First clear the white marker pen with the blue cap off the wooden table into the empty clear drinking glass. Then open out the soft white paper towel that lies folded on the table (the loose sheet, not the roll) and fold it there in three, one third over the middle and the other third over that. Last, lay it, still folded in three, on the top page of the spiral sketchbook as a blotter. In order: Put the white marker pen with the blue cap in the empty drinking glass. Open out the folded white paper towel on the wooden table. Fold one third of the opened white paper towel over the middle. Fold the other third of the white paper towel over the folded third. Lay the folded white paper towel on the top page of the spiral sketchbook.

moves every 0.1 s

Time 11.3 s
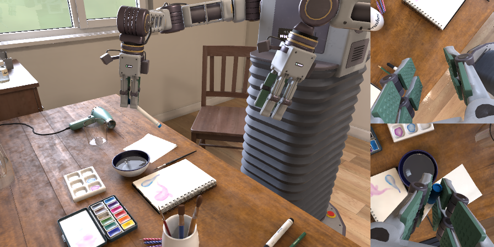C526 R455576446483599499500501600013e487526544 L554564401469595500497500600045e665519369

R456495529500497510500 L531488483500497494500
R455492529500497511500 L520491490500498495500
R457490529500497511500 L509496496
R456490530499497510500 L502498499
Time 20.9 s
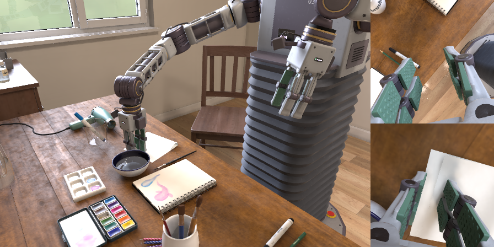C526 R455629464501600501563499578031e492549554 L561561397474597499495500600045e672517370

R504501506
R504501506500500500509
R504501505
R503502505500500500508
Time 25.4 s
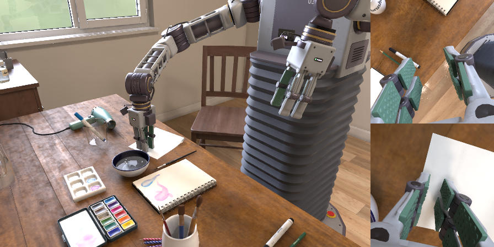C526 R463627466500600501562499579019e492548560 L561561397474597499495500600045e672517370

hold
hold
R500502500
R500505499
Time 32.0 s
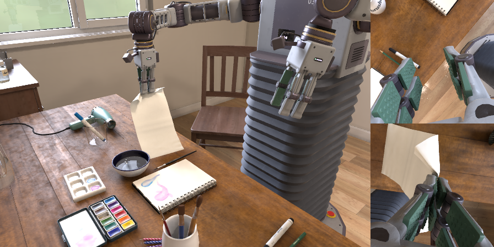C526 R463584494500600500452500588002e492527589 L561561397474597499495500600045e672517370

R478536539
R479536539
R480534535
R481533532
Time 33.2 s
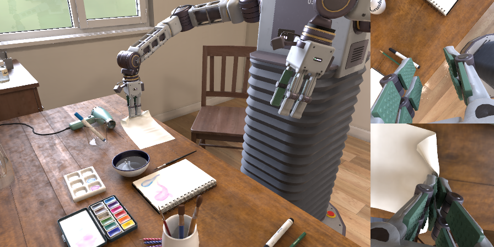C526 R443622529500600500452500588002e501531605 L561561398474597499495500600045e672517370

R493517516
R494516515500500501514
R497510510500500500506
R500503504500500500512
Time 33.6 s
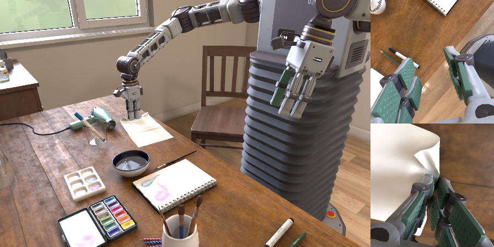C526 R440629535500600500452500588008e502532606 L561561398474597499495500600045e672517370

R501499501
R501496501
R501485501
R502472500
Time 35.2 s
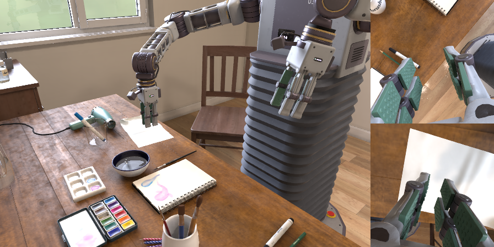C526 R466616490500600501452499588022e493537587 L561561397474597499495500600045e672517370

R523502467499500500503e494507473
R517502475499500500497e496506478
R510501487e498505486
R504499496e499502494
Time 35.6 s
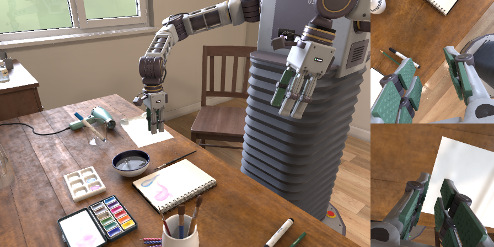C526 R471617481500600500452500588019e491539579 L561561397474597499495500600045e672517370

hold
hold
hold
hold
R499509503500499500500
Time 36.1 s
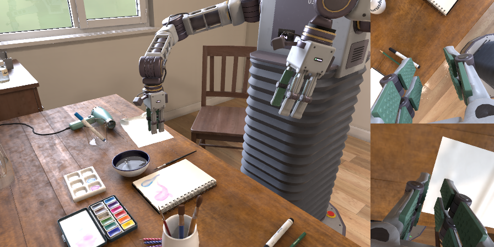C526 R471617481500600500452500588019e491539579 L561561397474597499495500600045e672517370

R498520505500499500503
R499524505500499500503
R499519503
R499515502500499501496
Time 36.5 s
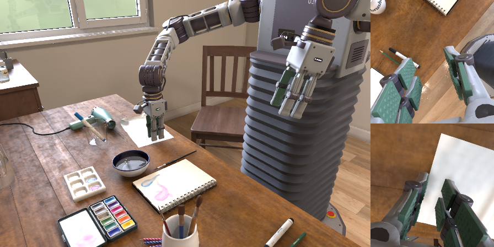C526 R471625483500600500451500587022e492542578 L561561397474597499495500600045e672517370

R500512501
R501506501
R500502501
hold
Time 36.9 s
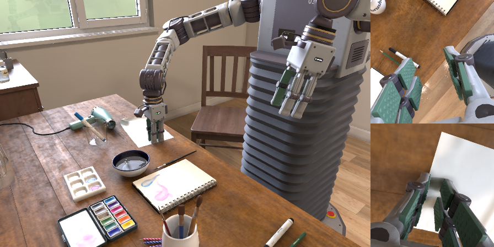C526 R470629483499600500450499587018e492543577 L561561397474597499495500600045e672517370

hold
R500502502500500500495
R500502503500500500491
R499502504
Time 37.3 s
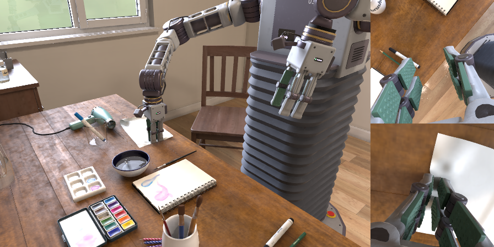C526 R470629483499600501450499587009e492543578 L561561397474597499495500600045e672517370

R500501504500500500497
R499501504
R499501503500500500495
R499500503
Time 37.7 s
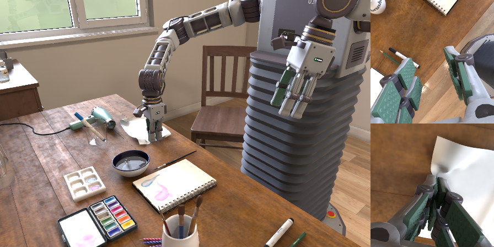C526 R469629484499600501450499587001e492543578 L561561397474597499495500600045e672517370

R499500503
hold
hold
hold
R499493503498500499500
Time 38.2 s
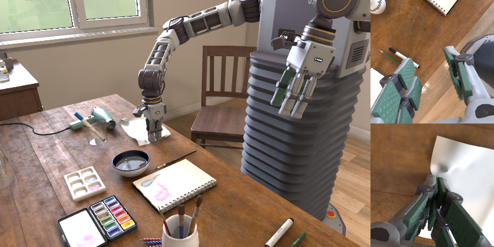C526 R469629484499600500450499587001e492543578 L561561397474597499495500600045e672517370

R499486503497500498500
R499482503497500498500
R500484502497500499500
R501490502498500499500
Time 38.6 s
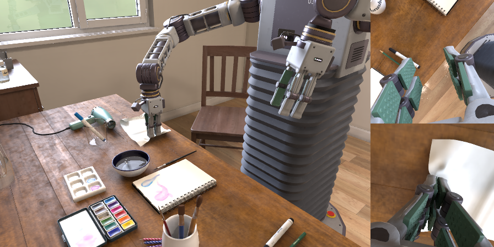C526 R469624485501600496450504587001e493541582 L561561397474597499495500600045e672517370

hold
hold
R500499500
hold
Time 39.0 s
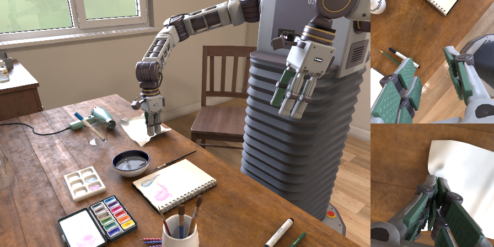C526 R469623485502600496450505587001e493540583 L561561397474597499495500600045e672517370

hold
hold
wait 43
R498488507496501498500
R495477514491501495500
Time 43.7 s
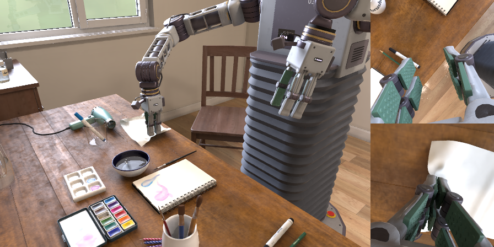C526 R468622486503600494451507587001e493540584 L561562397474597499495500600045e672517370

R491470520487501493500
R489471523486501492500
R485475528486502491500
R483481531486502491500
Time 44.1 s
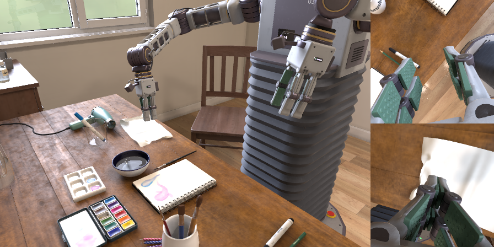C526 R464611495513596475454528584000e498534599 L561561398474597499495500600045e672517370

R482487530487502493500
R485491526490501495500
R491495516494501497500
hold
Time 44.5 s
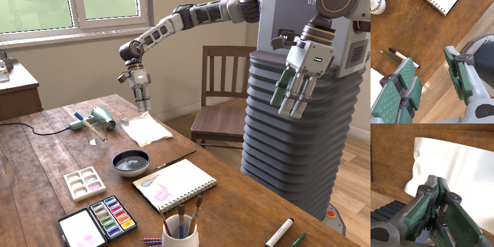C526 R458607506519590461459544580000e503530609 L561561398474597499495500600045e672517370

hold
hold
hold
hold
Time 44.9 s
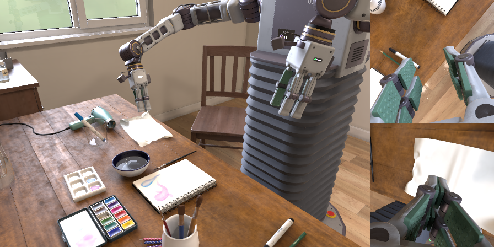C526 R457607506520590461459544580000e503530609 L561561397474597499495500600045e672517370

R503498500
hold
hold
hold
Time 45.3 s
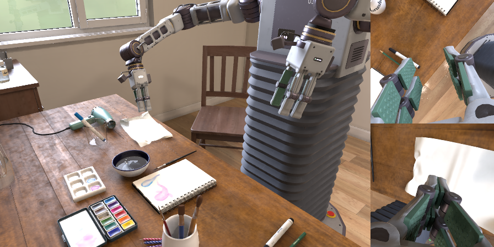C526 R458607505520590461459544580000e503530609 L561561398474597499495500600045e672517370

R507506491505499503514
R513512481511499506511
R517515473514498508500
R516514472515498509508e483511465
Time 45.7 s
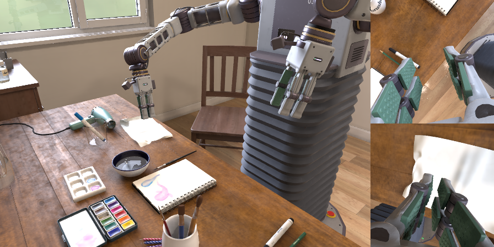C526 R462613498513596475454528585011e499533602 L561561398474597499495500600045e672517370

R518515473516498509500
R518514474516499509507
R516514477514499508500
R513512481511499507500
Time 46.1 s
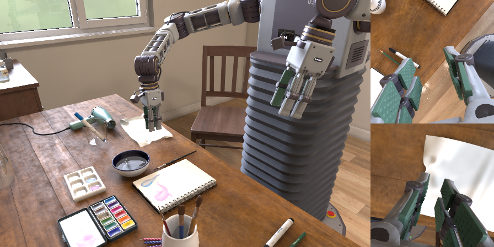C526 R469619487502600496451504587020e493538586 L561561397474597499495500600045e672517370

R508507490506499504500
R503501497502500502500
hold
hold
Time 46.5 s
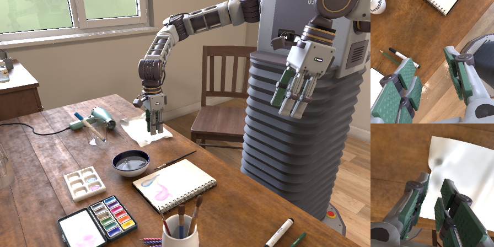C526 R470620485499600500451500587020e492540581 L561561397474597499495500600045e672517370

hold
hold
R500499501
hold
R500499501
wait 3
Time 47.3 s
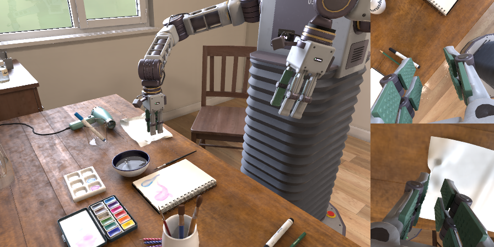C526 R470621485499600500451500587020e492540581 L561561397474597499495500600045e672517370

R500506502500500500503
R500513503
R500515503
R501512502500499500496
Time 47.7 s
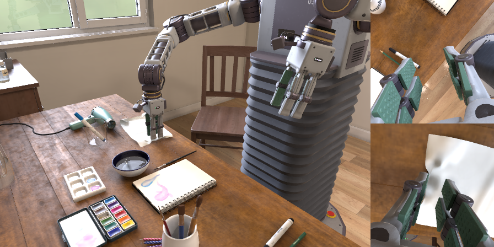C526 R469625486500600500451500587023e492541581 L561561397474597499495500600045e672517370

R501510502
R500508501
R500504501
hold
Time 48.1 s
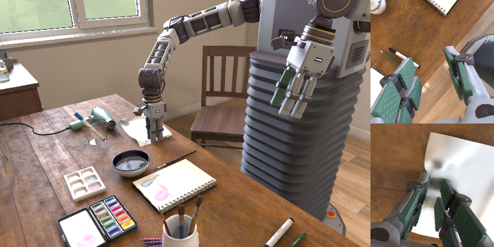C526 R469629486500600500450500587019e493542580 L561561397474597499495500600045e672517370

hold
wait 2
R500500502500501500494
R499500503500501500491
R499500504500500500500
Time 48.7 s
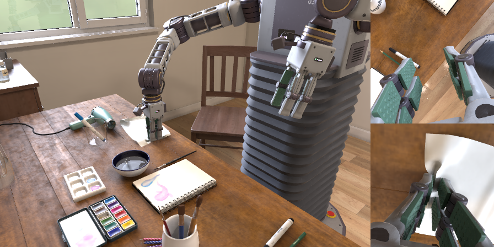C526 R469629487499600500451499587010e493542581 L561561397474597499495500600045e672517370

R500499504500500500496
R500499504500500500500
R500499503500500500495
R500499502
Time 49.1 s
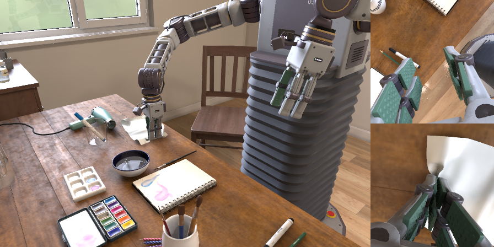C526 R469629488500600500451499587002e493542582 L561561397474597499495500600045e672517370

R499499502
hold
hold
hold
hold
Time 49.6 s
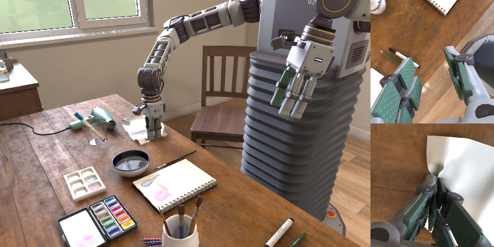C526 R468629488500600500451499587002e493542582 L561561397474597499495500600045e672517370

R498488506497500499500
R495477511494500497500
R491470515491501495500
R490471517488501493500
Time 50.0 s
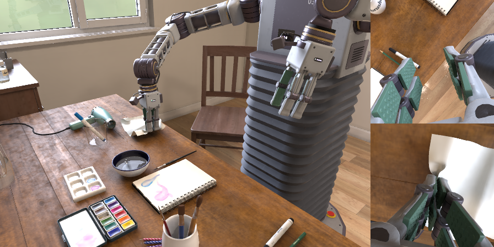C526 R466620493504600491451510587002e494539589 L561561397474597499495500600045e672517370

R488474521486501491500
R488480525484501490500
R487487527483502490500
R486494528482502490500
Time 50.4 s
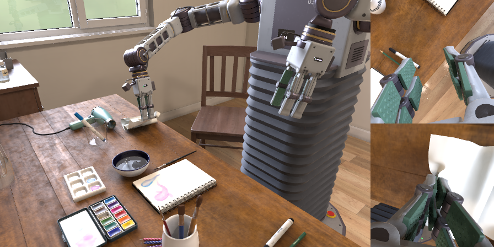C526 R460613503517593468456536582002e500533604 L561561398474597499495500600045e672517370

R485501529482502490500
R485506528483501491500
R490506519489501494500
R495504508495501498500
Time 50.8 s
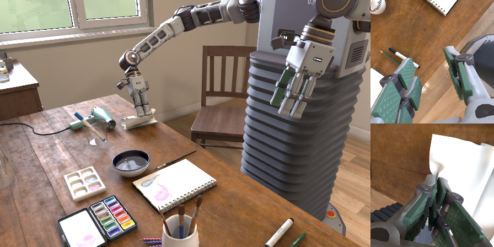C526 R455616512525583450463556574002e505532611 L560561398474597499495500600045e672517370

R500502503
R501501503499500500500
R500501503
R500501500499499499500e501511497
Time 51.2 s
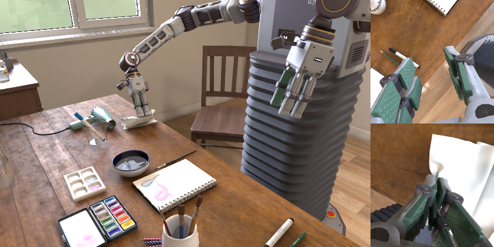C526 R455617513525582449463557573002e505532611 L561561398474597499495500600045e672517370

R501501498499499499500e503518497
R501501500499499499500e505522498
R499501503498500500500e506521500
R498502506498501500500e508519502
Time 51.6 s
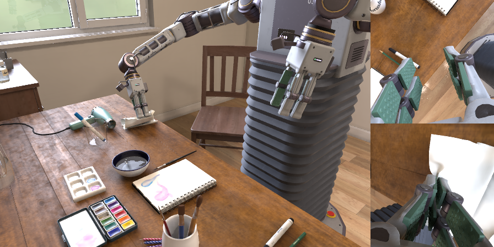C526 R454618513527581448462559572002e507539611 L561561398474597499495500600045e672517370

R499501504e507521499
R500500500499500499500e507524496
R500501500e507525495
R500502502499500499500e509525495
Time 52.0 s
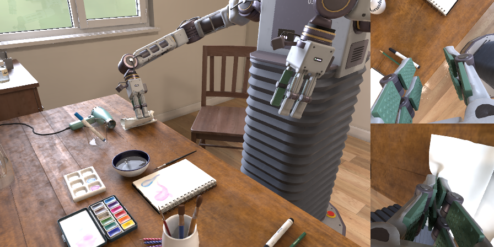C526 R453619514527580446463560571002e511547611 L561561398474597499495500600045e672517370

R499503506499501499514e511525496
R498505508499501500505e514532493
R497509510501501501500e517540488
R497512509503501501503e515537486
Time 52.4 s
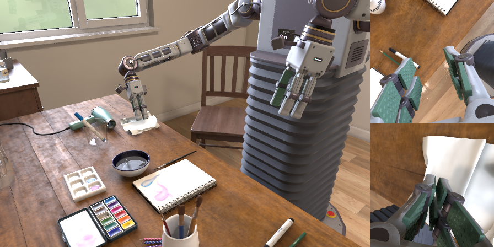C526 R452622517527579445464561571004e517560609 L561561398474597499495500600045e672517370

R498510506506500503500e506519489
R498506503510498506500e497503494
R498502502514498508500
R499503503517498509500
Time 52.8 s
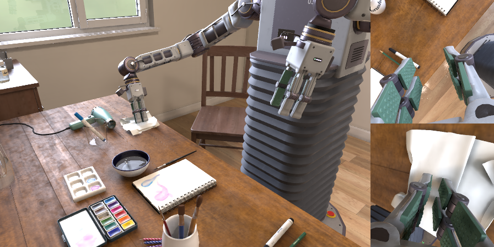C526 R451626520521589460459545579014e517563607 L561561398474597499495500600045e672517370

R499502504518498510500
R498502506517498510500
R497500508517499510500
R496498509516499509500
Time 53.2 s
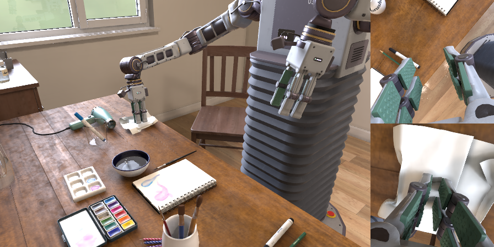C526 R449627522508598484453518586014e514560606 L561561398474597499495500600045e672517370

R496491508513499508500
R495484509510499506505
R493474514508499505500
R491470519506499503500
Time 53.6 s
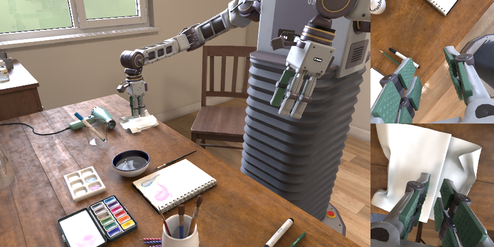C526 R447621526501600497451503587018e511556606 L561561397474597499495500600045e672517370

R488481523504499502500e499490506
R487496522e501496504
R492502515e501500501
hold
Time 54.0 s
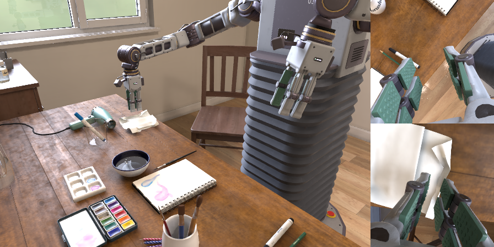C526 R442617535499600500450499587019e511552609 L561561398474597499495500600045e672517370

hold
hold
hold
hold
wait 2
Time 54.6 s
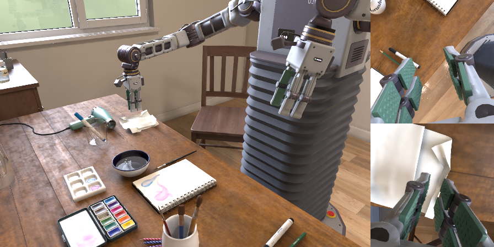C526 R442617534499600500450499587019e511552609 L561561398474597499495500600045e672517370

R498505502500500500505
R495513504500500500503
R494517505
R495515504
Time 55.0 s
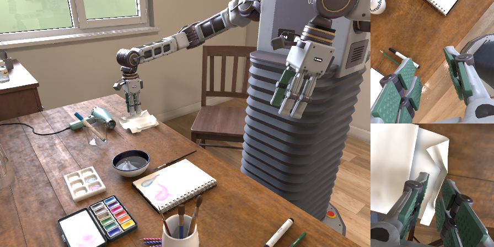C526 R440622536500600501450499587022e511554607 L561561398474597499495500600045e672517370

R498508502
R500502501
hold
hold
hold
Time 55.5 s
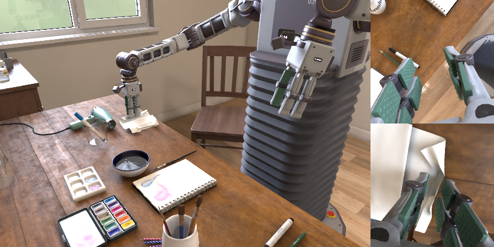C526 R439625536500600501450499587022e511555607 L561561398474597499495500600045e672517370

hold
R501502500
R500506501
R500509500
R500508500
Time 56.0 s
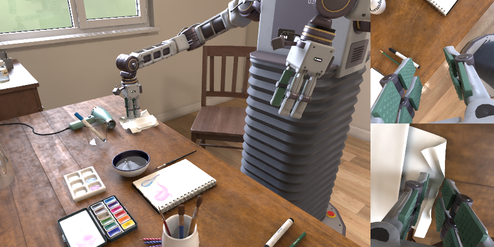C526 R439628536500600500450499587022e511556606 L561561398474597499495500600045e672517370

hold
hold
R501499501500500500492
hold
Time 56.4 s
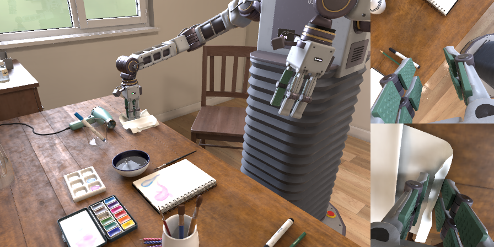C526 R439629536500600500450500587021e511556606 L561561398474597499495500600045e672517370

hold
R501498501
R501498501500500500495
hold
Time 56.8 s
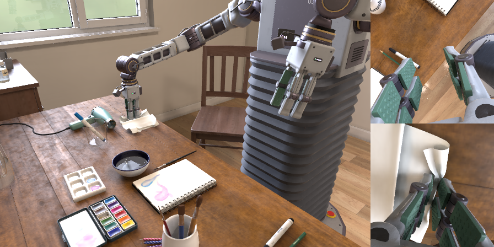C526 R439629536500600500450500587008e511556606 L561561398474597499495500600045e672517370

hold
hold
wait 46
R501498500500500500495
hold
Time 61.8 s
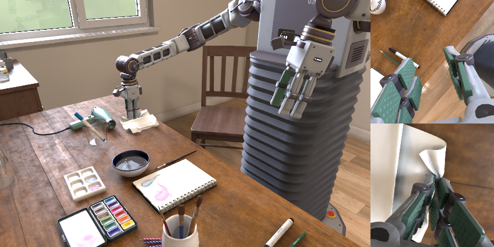C526 R439629536500600500450500587005e511556606 L561561398474597499495500600045e672517370

hold
hold
hold
hold
R501486499
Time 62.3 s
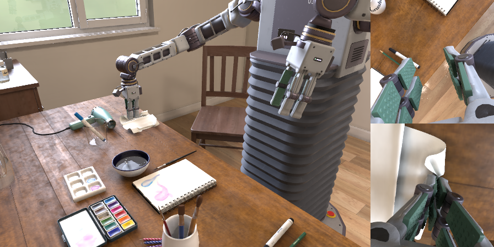C526 R439629536500600500450500587002e511556606 L561561398474597499495500600045e672517370

R502472497
R503462497
R505460496
R506457494e496493500
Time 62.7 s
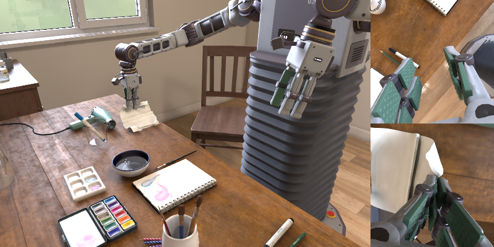C526 R440613535499600500450499587002e510551608 L561561398474597499495500600045e672517370

R507456491e496495498
R508457489e494496495
R507457488e493496493
R508456487e492498490
